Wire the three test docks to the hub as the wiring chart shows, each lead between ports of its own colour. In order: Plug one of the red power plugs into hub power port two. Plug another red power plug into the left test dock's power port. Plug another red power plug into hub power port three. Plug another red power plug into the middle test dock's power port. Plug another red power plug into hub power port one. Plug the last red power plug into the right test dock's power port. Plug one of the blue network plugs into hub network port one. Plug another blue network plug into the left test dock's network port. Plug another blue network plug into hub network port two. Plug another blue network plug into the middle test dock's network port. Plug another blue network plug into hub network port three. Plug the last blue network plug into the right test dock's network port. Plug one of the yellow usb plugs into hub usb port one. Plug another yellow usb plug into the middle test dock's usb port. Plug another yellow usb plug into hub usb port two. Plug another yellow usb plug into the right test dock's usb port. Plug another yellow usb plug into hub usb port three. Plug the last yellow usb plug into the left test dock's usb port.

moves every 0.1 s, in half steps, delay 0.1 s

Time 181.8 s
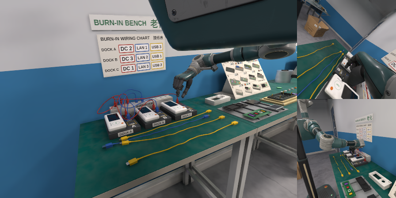C518 R539552420474594480427467440012t515528624i515566625m506544574r490540567l479539560e613497381

R522510485502430448500e420516554
R519512482504428449500e428498551
R517514478507428450500e437484548
R519516476510428453500e446474542
R519520471511428457500e453474535
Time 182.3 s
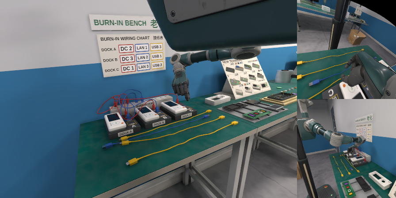C518 R547555417529594484469493405012t515528624i515566625m506544574r490540567l479539560e596496395

R520522469511428462500e458478529
R522524468512430463500e462484523
R524526467511434466500e465486520
R530532471512438470500e470488516
R536540478510444475500e473486514
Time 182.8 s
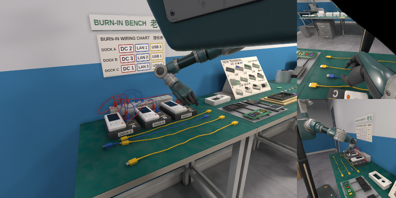C518 R554561412558579521529504404012t515528624i515566625m506544574r490540567l479539560e586491402

R541552491506460483500e479496508
R540558504504478488500e487510501
R533550509502490495500
R520534507
R510516505
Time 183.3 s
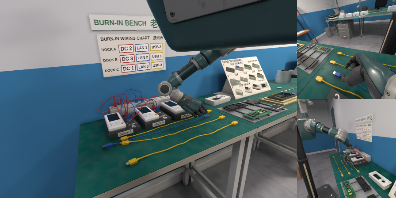C518 R563573412559570540553503415012t515528624i515566625m506544574r490540567l479539560e581491404

hold
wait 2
R499500498
R500502500500504500500
R505508509497512499500
R513514518495520498500
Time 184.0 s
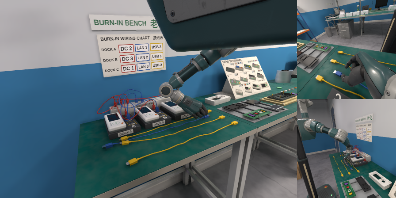C518 R564575413559571539552503415012t515528624i515566625m506544574r490540567l479539560e581492403

R521524522497520497500
R525530520497514499500
R520532514
R515526507500502500500
R506516500
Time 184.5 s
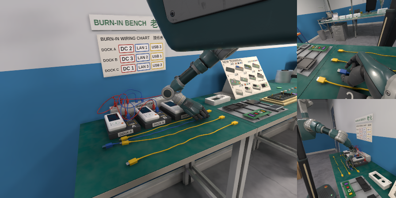C518 R569581418565571529541500409012t515528624i515566625m506544574r490540567l479539560e579495403

Rt499499500i500501500
R502506499t499504500i500497500
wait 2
Rt499505500i500496500
Ri500495500
Rt498505500
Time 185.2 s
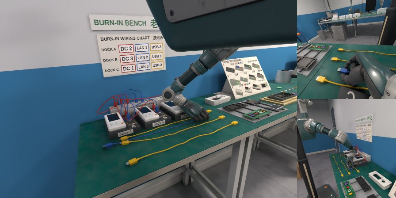C518 R569582418565571529540500409010t517529625i516565625m506544574r490540567l479539560e578496402

Rt498505500i500494500
Rt498505500i500493500
Rt498507499i500492499
Rt499507499i501490499
R503506501t499502499
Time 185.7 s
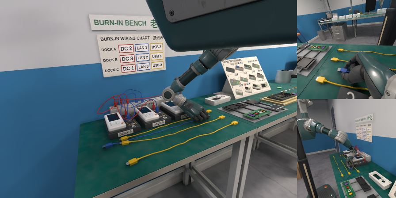C518 R569582418565570528540499408004t516535625i516563627m506544574r490540567l479539560e578496402

Rt500508497i502487496m500500499r500500498l500501499
Rt501515494i503480492m500500497r500500497l500500497
Rt501520492i503476490r500500497l501500497
Rm500500497r500500497l501500497
Rt501519493m500500497r500500497l501501497
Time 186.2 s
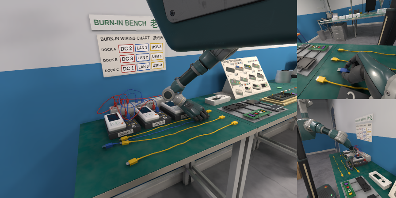C518 R569582418565570528540499408001t516536624i515560626m506544572r490540564l479539558e578496402

Ri504478492m500500497r500500497
R497490497t502518494i504479492m500500497r500500497l500500498
R494470496m500500497r500500497l500500498
R485436493503504507500t501516495i503482493m500500497l500500498
R477406490506510517500t500511497i501487496m500500497r500501497l500501498
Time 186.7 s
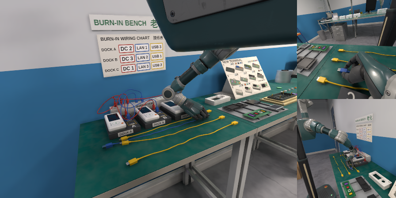C518 R569580418565571529541500409001t516536624i516560626m506544567r490540560l479540554e580495403

R473390497508522533500t501509497i501489496m500500497
R474390510508534544500t502512496i502488496l500501499
R471398520509544550500t502514495i502486495m500501498r499501499l500501499
R466408522510546550500t502516495i503485495
R457424523513548546500t502517494i503484494r500501499
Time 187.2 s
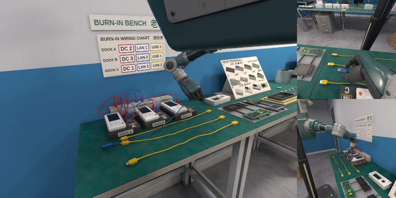C518 R562555419547586522518515403002t516535625i515560626m506544564r490541557l478541551e596478401

R449438524512548543500t502518494i503482494r500502499
R442456528511548539500
R438468534508548538500
R433476538507546536500t502517494
R430480540505544535500e495496504
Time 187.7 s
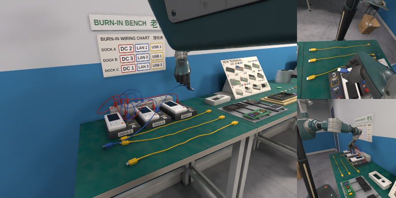C518 R547541426521596517470523407002t516536625i516560626m506545563r490543556l478542551e605470397

R423488540505540536500e491500505
R420496543505536536500e488506507
R420502543506532538500e486510508
R420504543509530540500
R421506541516528541500
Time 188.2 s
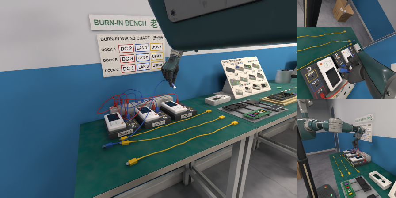C518 R527538438496598517435510425002t516536624i516560626m506545563r490543556l478542551e602471399

R421510539522528541500
R420516537528528541500
R419524535532528539500
R422536532537526535500
R432546528539526530500
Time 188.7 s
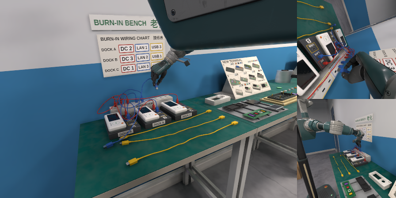C518 R506541450470587539417497444002t516535624i516560626m506545563r490543556l478542551e601475399

R451556517532518522500
R472560506523510515500
R490554502
R497542499t502515495i502483494
R499524496t502511497i502488496
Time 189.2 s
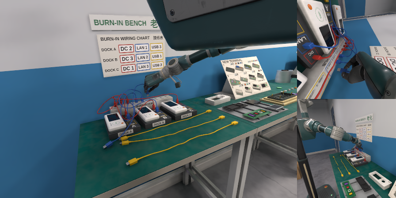C518 R495553456463570562411494455002t516535624i516560626m506545563r490543556l478542551e597486399

R500512494t502508498i502490497
Rt501509497m500500501r500500501
Ri501491497l500500501
R499498498r500499501
hold
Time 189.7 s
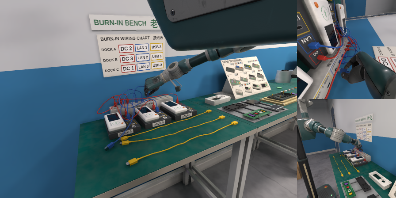C518 R495557456463570562411494455003t516535625i516560626m506545563r490543557l478542551e596489398

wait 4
R499496496
hold
R499496496
hold
hold
R498504494505500496500e494490507
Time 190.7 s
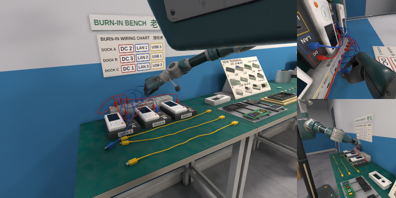C518 R495557456463570562411494454002t516535624i515560626m506545564r490542557l478542552e596489398

R497508493510500492500e493486509
R497510493e492494507
R498510494e496506500
R499510498e497512497
R501510497e497514497
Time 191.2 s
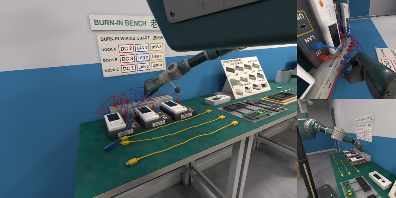C518 R495559455466568565411499454002t516535624i515560626m506545564r490542557l478542552e594487400

R500508496e499512496
R499504496i502489497e496508500
Rt501511497i502487496e497506499
Rt502513496i502486495r500501499l501500499
Rt502515496i502484495m500500499
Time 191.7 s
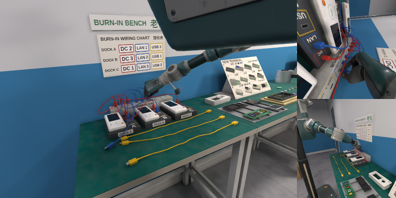C518 R495560455466568565411499454002t515535624i516560626m506545564r490542557l478542552e594488399

Rt503516495i503483494
R500502496t503521492i504479492
R503506497t504530486i506469485
R504512499t504533484i506467483
R506516498500500500500i506466483
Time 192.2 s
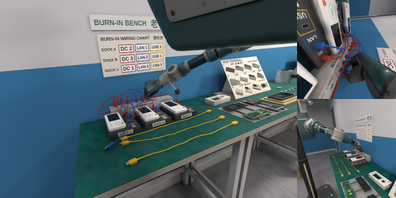C518 R495561455466568565411498454001t516537624i517560626m506545563r490543556l479541551e594489399

R506520498499500503500t505531485
R506522500
R506524500496500501500
R506518500
R506518500
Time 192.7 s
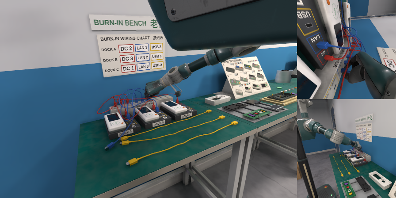C518 R495563455464567564411496454000t515537624i515560626m506545563r490543556l479541551e594493397

hold
hold
hold
R503510497499502498500t503516494i503481493
R502502495t500499500i500499500
R502498495499500498500i500501500
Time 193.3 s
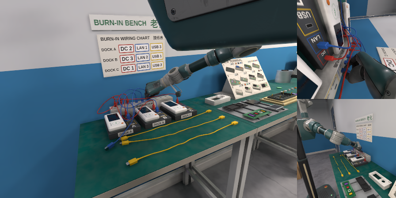C518 R495563455463567564411495455000t514538624i515561627m506545563r490543556l479541551e594494397

R502494493t501498500i500501500
R505484490t501498500i500500499
R506472483502498499500t500497500i500501499
R512450474507488497500t500493500i500504498m500498503r500498503l500500502
R513434461510476494500i500503499m500498505r500499503l500499503
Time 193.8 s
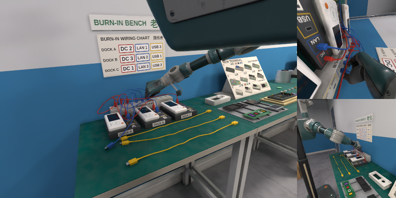C518 R496561454464568564411495454005t514535624i515565626m506545563r490543556l479541551e597490397

R501436440508474488500t501495501i500501500m500499508r500498507l501498506
R484454420502478484500i500499500l500498505
R471478413499482481500i500498500m500500503r500500504l500500503
R463496416499484481500i500498500m500500502r500500502l500500502
R460502417501490485500m500500502r500500502
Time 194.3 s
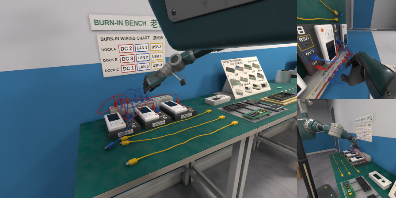C518 R495549439459569560422507438012t515528625i515567625m506543571r490541564l478539557e601478398

R460502417500494489500m500500502
R457500416498502494500m500500502r500499501l500500501
R454500415495512498500m500501502
R452498413489524500500
R454498415482536503500
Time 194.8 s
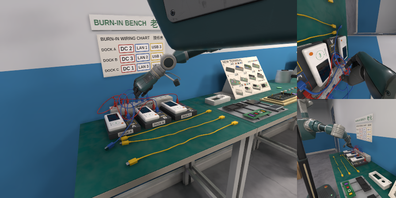C518 R485549418464573558424513437011t515528625i515566626m507543573r490540566l478539559e595482401

R455500417472552504500
R457504420462562506500
R464502434460560509500
R475502452462550508500
R482502460465544509500
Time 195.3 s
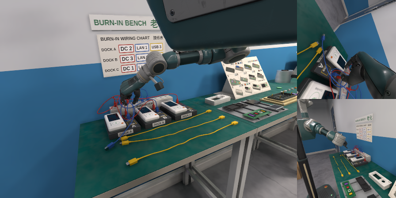C518 R474550398484586548404497473011t515528625i515566626m507544574r490540566l478539559e585501398

R484504459465544509500
R486508458463546510500
R487512460457546512500e488540475
R488514462456548515500e494538472
R488514464456548515500
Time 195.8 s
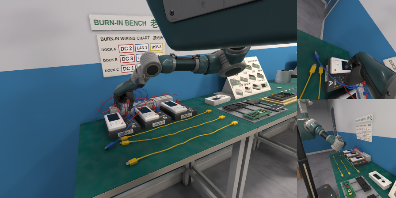C518 R471553388491597521402487516011t515528625i515566626m507544574r490540566l478539559e580513392

R490520463455546517500
R490526463456544519500
R493530464457542521500
R491532465457542521500
R487548466457540521500
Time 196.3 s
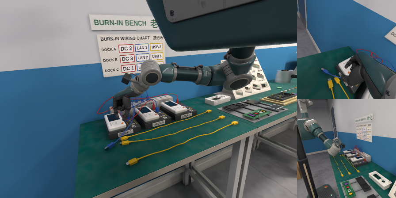C518 R467558378477597488420488558011t515528625i515566626m507544574r490540566l478539559e581524381

R483560468458536518500
R484556476473522513500
R486540486
R492522495
R496510495
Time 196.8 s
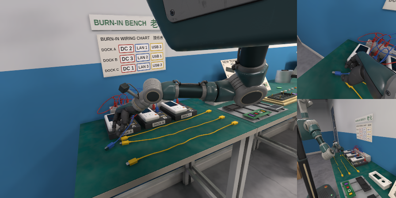C518 R463570371460586470437498578011t515528625i515566626m507544574r490540566l478539559e582533366

hold
hold
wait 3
R500500500
hold
hold
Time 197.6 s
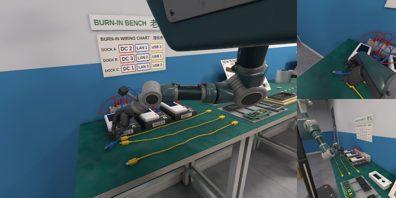C518 R463572371460586470437498578011t515528625i515566626m507544574r490540566l478539559e581534366

R501500497
hold
R499502496
R489512489502500495500
R478524483505500492500
R474534482
R479536484503500497500
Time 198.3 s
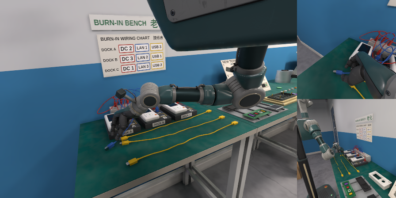C518 R461574369462588471437498578011t515528625i515566626m507544574r490540566l478539559e578535364

R487534488
R492528490
R496516495
hold
Rt500506500i500494500
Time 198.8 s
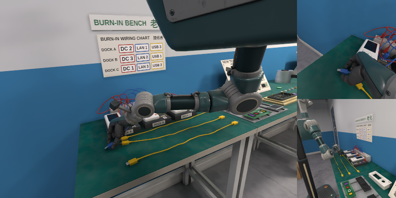C518 R458581367463589472437498578011t515528625i515566626m507544574r490540566l478539559e574538361

hold
Ri501494500
R499506498t500508499i501493500
Rt500508499i501494500
Rt500509499i501493500
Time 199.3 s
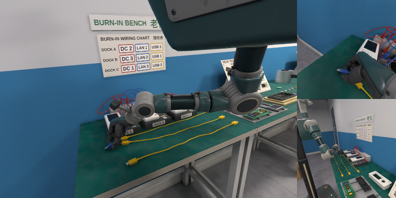C518 R458581367464589472437499578006t515530625i516559626m507544574r490540566l478539559e574538361

Rt500506499i501496499
Rt500510497i501492497m500500499r500500499
Rt501515495i502489495m500500497r500500497l501500497
Rt501517495i502488496
Rm500500497r500500497
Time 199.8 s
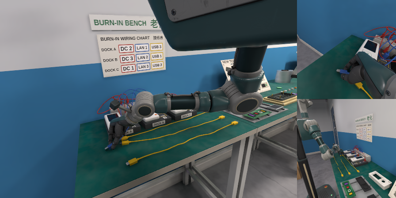C518 R458581367464589472437499577003t515530626i517554626m507544573r490540565l479539559e574538361

Ri501489496m500500497r500500497l501500498
Rm500500497l500500498
Rm500500497r500500497l500500498
Rm500500497r500500497l500500498
hold
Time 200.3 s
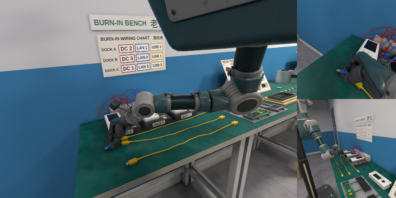C518 R458581367464589472437499577003t515531625i516554626m507544568r490540560l479540555e574538361

Rm500500497r500501498l500501498
R500496500t502522493i503484494m500500497
R505478502t502525491i503482492e509492512
R512446508503502501500t502522493i503483493m500501498r499501499l500501499e515486522
R522416517507502502500t502514496i499487495e522478530
